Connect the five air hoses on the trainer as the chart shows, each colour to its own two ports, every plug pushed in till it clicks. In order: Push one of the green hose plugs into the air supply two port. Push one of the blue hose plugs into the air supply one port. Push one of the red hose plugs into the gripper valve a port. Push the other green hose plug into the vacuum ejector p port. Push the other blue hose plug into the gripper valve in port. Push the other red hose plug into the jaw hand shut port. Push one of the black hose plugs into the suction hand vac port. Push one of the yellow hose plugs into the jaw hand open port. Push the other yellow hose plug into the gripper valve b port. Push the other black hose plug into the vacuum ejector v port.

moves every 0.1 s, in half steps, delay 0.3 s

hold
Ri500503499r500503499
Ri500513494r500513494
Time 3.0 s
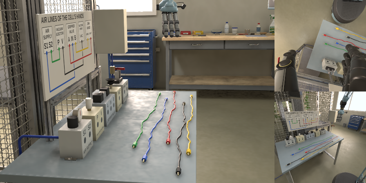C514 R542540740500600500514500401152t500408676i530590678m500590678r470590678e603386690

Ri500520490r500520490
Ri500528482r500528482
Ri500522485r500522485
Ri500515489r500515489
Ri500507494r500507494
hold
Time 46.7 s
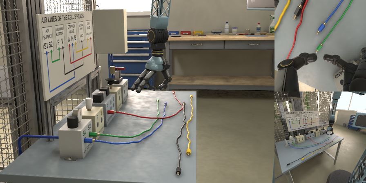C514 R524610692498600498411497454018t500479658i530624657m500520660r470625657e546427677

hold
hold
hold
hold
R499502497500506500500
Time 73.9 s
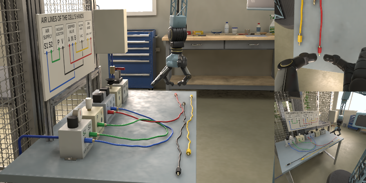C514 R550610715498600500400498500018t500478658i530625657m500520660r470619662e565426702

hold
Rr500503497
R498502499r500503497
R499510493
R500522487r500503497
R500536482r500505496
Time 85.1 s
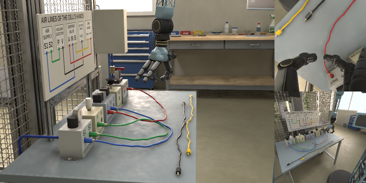C514 R531597685494600496415493447018t500478658i530625657m500520660r470624657e555414683

R578544449500560496500e520552561
R567540457500550496500
R548528470499536497500
R530518479499522497500
R513508491500510500500
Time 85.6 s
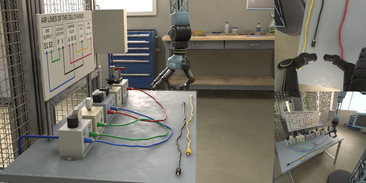C514 R552607672497600500400497500018t500478658i530625657m500520660r470624657e558424694

hold
R500500500500500500500
hold
hold
R499512493
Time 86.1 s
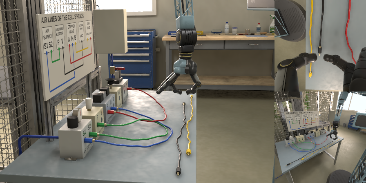C514 R556610670497600501401497510018t500478658i530625657m500520660r470624657e560428698

R499524488500502500500
R496538480
R494544480
R496544485
R499536493e501544516
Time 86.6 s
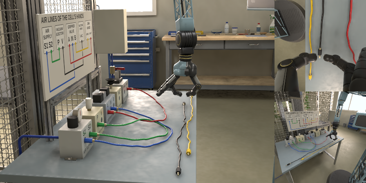C514 R555614668498600500401498511018t500478658i530625657m500520660r470624657e558433698

R501528498e504534515
R502520501
hold
R498502499
hold
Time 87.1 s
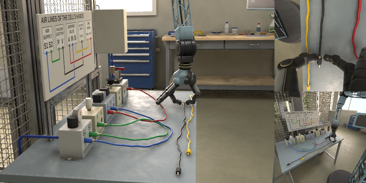C514 R555623666498600500401498511018t500478658i530625657m500520660r470624657e557443699

R500500500
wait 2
Rt500503500m500496500
Rt500504500m500495500
Rt500504500m500495500
Rt500504500m500495500
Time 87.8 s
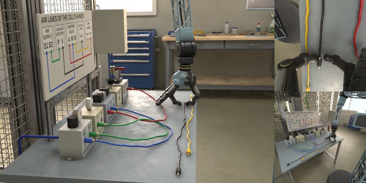C514 R555623665498600500401497511018t500479658i530625657m500520660r470624657e557443700

Rt500503500m500495500
Rt500503500m500495500
Rt500504500m500495500
Rt500504500m500495500
Rt500503498i500499501m500494497
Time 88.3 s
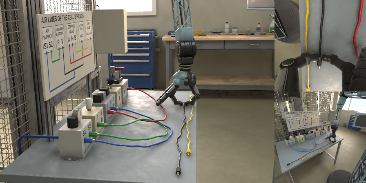C514 R555623665498600500401497511005t500484658i530625657m500512660r470624657e557443700

Rt500503498i500498502m500494496r500497503
R500490500i500497503m500493496r500496504
R500470500i500497503r500495504
R500446500t500504498r500498501
R501426498
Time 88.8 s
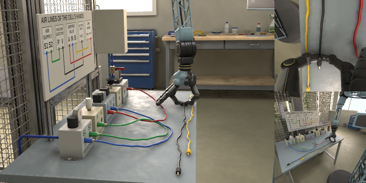C514 R555623665498600500401497511001t500485658i530624658m500509661r470624658e557442699

R488416497499490502500i500499501r500498501
R470414494497472501500e494400439
R449430491497452501500t500505498i500499501m500492496r500496503
R431454487496438503500
R423474485496430503500t500506497m500491495r500497503
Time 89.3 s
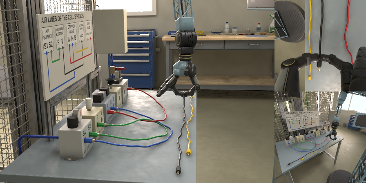C514 R553607665496600500400496506000t500486658i530620661m500509661r470619661e558423692

R422484487496428503500i500499501m500489494
R422490487495428502500
R422496487495430502500t500507496i500498501m500488493r500497502
R421502489495430502500
R424508488495430502500t500508495i500499501m500486492
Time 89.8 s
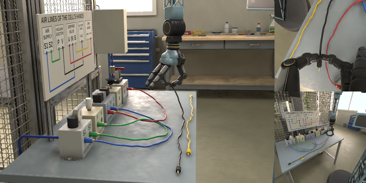C514 R536597662496600494413493451000t500486658i530619662m500509661r470615665e550413672

R422514487495430502500t500509495i500495503m500486491r500498501
R422520487493430501500e475540479
R421528489496436500500t500510494i500497502m500484490r500498501e472552480
R422538491496446500500i500496502r500498501e472560484
R428542498497464501500t500511494i500496503m500483489r500498501e474566490
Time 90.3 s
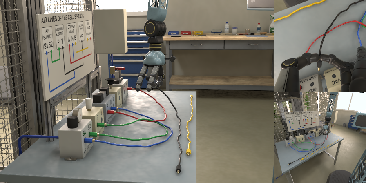C514 R516599658501599487459489410000t500486658i530615665m500509661r470612667e543419664

R439544506500482500500e478562494
R453536506500496500500t500511493i500497502m500481488r500498501e486550498
R464522505e490534497
R476510504t500512492i500498501m500480486r500498502
hold
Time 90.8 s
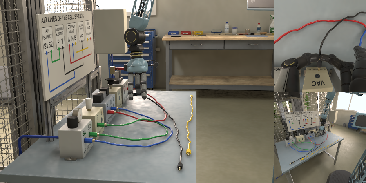C514 R498609658507599486492487401000t500486658i530609669m500509661r470609668e537434661

Rt500513491i500498501m500478485r500498502
hold
Rt500514491i500498502m500477484r500497501
R500500500
Rt500515490i500497501m500476483r500498501
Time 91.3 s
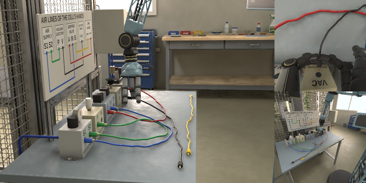C514 R494611658506599486491486401000t500486658i530606670m500509661r470606671e537437660

Ri500499501m500475482r500499501
R500500500500498500500t500516490i500499500r500498501
Rt500516489i500498501m500474481
Rt500517489i500498501m500473480r500498501
R493502501i500497501r500498501
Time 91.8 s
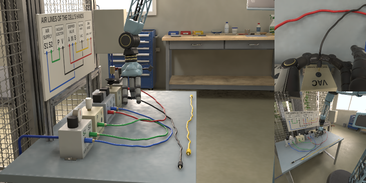C514 R494611658506599486492486401000t500486658i530605672m500509661r470603672e537437660

R481510502t500518488i500497501m500472479
R472512502
R474508503t500518487i500498501m500470477r500498501
R480500504
R488498503t500519486i500498501m500469476r500497501
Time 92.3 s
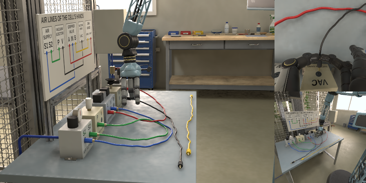C514 R491613658506599486492486401000t500487659i530599674m500509661r470600673e536440660

R488498503501500503500
R491496500500500504500t500520486i500498501m500468475r500497501
R492490498501502507500
R490484497502502510500i500497501m500468474r500498501
R490484497502502510500
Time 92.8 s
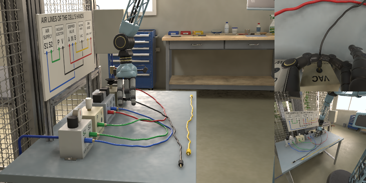C514 R488613659505599486492486401000t500487659i530598675m500509661r470597675e536441660

R492486498501500507500t500521484i500498501m500467473
hold
R491492500500500504500
hold
hold
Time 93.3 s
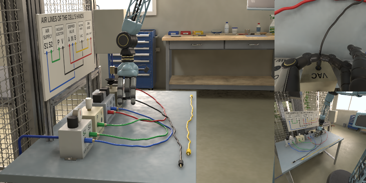C514 R487611658500599486492486401000t500486659i530595676m500508662r470595676e537438661

hold
hold
R488494503
R480492504
R476490504
R473490505
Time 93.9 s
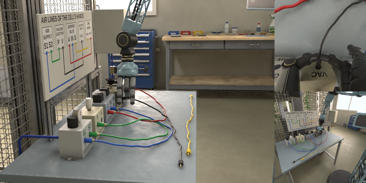C514 R486611658500599486491486401000t500486659i530595676m500508662r470595676e537438661

R471490506
R475490506
hold
hold
hold
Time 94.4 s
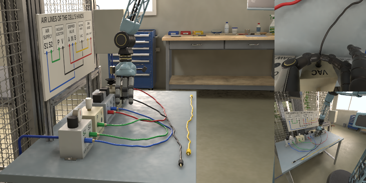C514 R485611659501599486491486401000t500486659i530595676m500508662r470595676e536439661

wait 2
R488494503
R497500501
R502500501
R503500499
R503498499
hold
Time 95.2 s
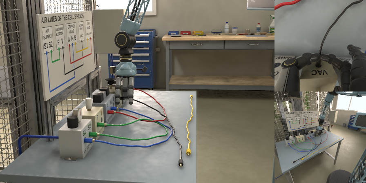C514 R485611659499599486492486401000t500486659i530595676m500508662r470595676e537438661

hold
R497498501t500520485i500503499m500470476r500503499
R493498501t500509492i500514493m500485487r500514493
R495498502500500500500t500497497i500521488m500504496r500518490
Rt500492499i500516490m500511498r500522486
R497496501t500491499i500516489m500512499r500518487
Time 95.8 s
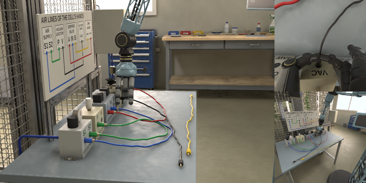C514 R485611659499599486492486401000t500486659i530599675m500508662r470599674e537439661

R503496499i500512490m500510501r500506496
R511482501t500496500m500504501r500508493
R521468503500502500500t500499500m500500501r500504496
R539456512500510500500t500501500i500503497r500504497
R558454522500522500500i500503497m500499500
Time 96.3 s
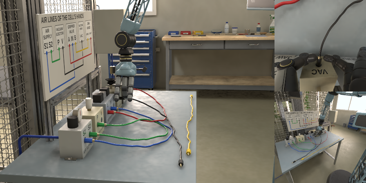C514 R485610659499599486492486401020t500478657i530621661m500520660r470621660e537437661

R581460539503540499500i500503497
R599468552504552497500i500503497
R609478559504560497500i500506494
R611482560504564497500
R613488561504564497500
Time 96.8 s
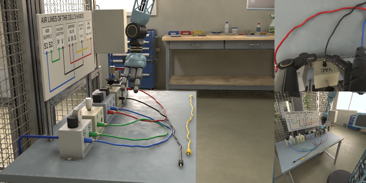C514 R501600666496599489467488406018t500478657i530618663m500520660r470625657e544422667

R613494561503564495500
R613500561503564495500
R613504561503564495500
R611512560502564496500
R611520560502564496500
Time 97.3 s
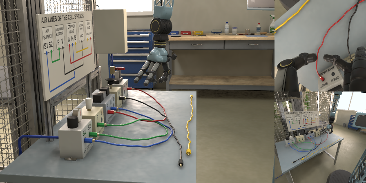C514 R530597682493600495421492439018t500478657i530619662m500520660r470625657e555414682

R609534559501562494500e563530595
R604542557501558494500e568540595
R590542548500552496500e567544588
R576538541501544498500e560540573
R552526530501530498500e545530550
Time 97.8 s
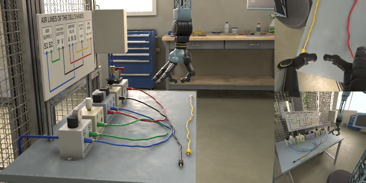C514 R557603697496600499401496490018t500478657i530619662m500520660r470625657e570419705

R533520518499518497500e529520532
R514508509500508500500e514508513
R505502503500504500500e503502504
hold
hold
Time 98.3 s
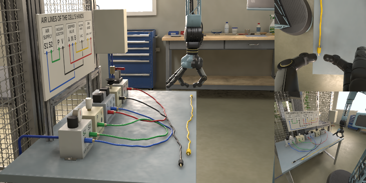C514 R570610704497600500401497515018t500478657i530619662m500520660r470625657e581425717

hold
hold
R499510493
R498524486
R496538480
R494544480
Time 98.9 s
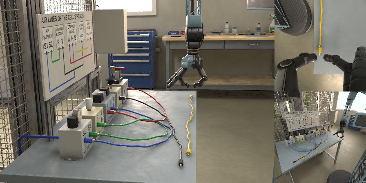C514 R570610704497600500401497516018t500478657i530619662m500520660r470625657e580426717

R496542480
R496536489
R499528497
R501522498
hold
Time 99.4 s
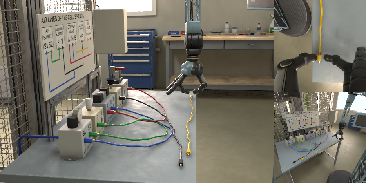C514 R569619700498600500401498516018t500478657i530619662m500520660r470625657e578437719

R500502500
hold
hold
hold
Rt500503501m500496500
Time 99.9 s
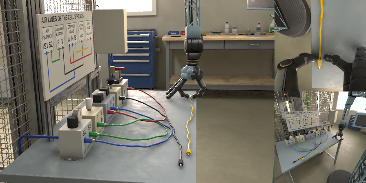C514 R569623699498600500401498516018t500478657i530619662m500520660r470625657e578440720

Rt500504501m500495500
Rt500504500m500495500
Rt500504500m500495500
Rt500504500m500495500
Rm500495500
Rt500504500m500495500
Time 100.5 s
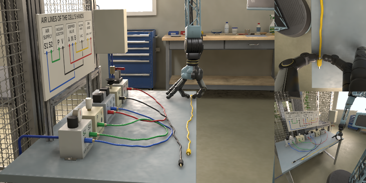C514 R569623699497600500401497516010t500482658i530619662m500515660r470625657e578440720

Rt500504500m500495500
R500490500t500502498i500505495m500495497
R500470500t500503497i500504497m500494496r500498502
R500444500t500504497i500503497m500493496r500497503e506444487
R500422500i500502498m500493496r500496503e506420478
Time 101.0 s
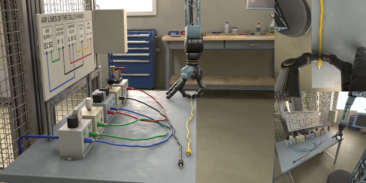C514 R569623699497600500401497516001t500486659i530619662m500510661r470625657e578439720

R486414498500490500500t500505498i500501499m500492496r500497503e492410461
R460416492499468502500e470410437
R434432484498448504500t500506497i500502498m500491495r500495504e456428425
R419454483497434505500i500502498m500490494r500497503e449452426
R413474482496430505500
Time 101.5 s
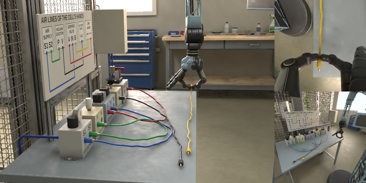C514 R567606699497600500401497511000t500486658i530617664m500509660r470621660e578420712

R410486483494428504500t500507496i500503498m500489493r500498502
R409492483494428504500
R410496483493428505500t500508495i500503498m500487492r500499500
R410502483493428505500
R409508485492428503500t500509495i500499500m500486491
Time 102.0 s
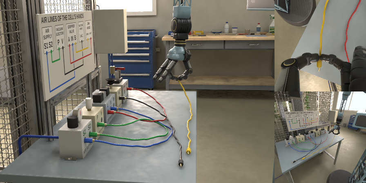C514 R546597695494600493412492454000t500486658i530615665m500509660r470617664e565413696

R409514483493428501500
R408518484493428501500t500510494m500484490r500504497e460546476
R411528486493434501500
R411536491495444502500i500504497m500483489
R420544495497462501500t500511493i500504497m500482488
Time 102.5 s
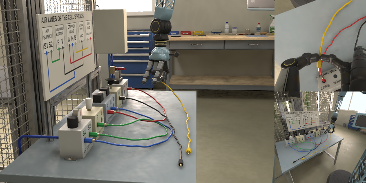C514 R523599690499599484458485411000t500486658i530612667m500509660r470611668e556421690

R435542502499482502500
R452536503t500512493i500503498m500481488r500502499
R463524507t500512492m500480487
R475512506
Rt500513492i500501499m500479486
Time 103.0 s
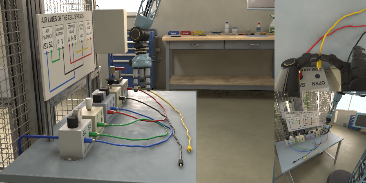C514 R504609689506598481492482402000t500486658i530612668m500509660r470613667e549438687

Rt500514491i500499500m500478485r500498501
hold
Rt500515491i500496502m500477484r500497502
Rt500515490i500493504m500476483r500495503
Ri500492505m500475483r500494504
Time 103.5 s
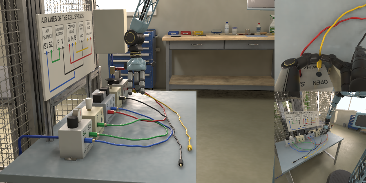C514 R499611690505598481492482402000t500487658i530613667m500509661r470613667e548440687

Rt500516490i500492505m500474482
R500500500501498498500t500516489i500494503m500474481r500495503
Rt500517488i500496502m500473480
hold
Rt500518488i500498501m500472479r500497501
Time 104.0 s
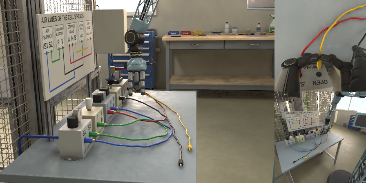C514 R499611690505598481492482402000t500487658i530604672m500509661r470606671e548441686

R494504499
R479514499t500519487i500497501m500471478r500496502
R470518499i500497501m500470477r500496502
R471510500
R481502502t500520486i500498501m500469476r500496502
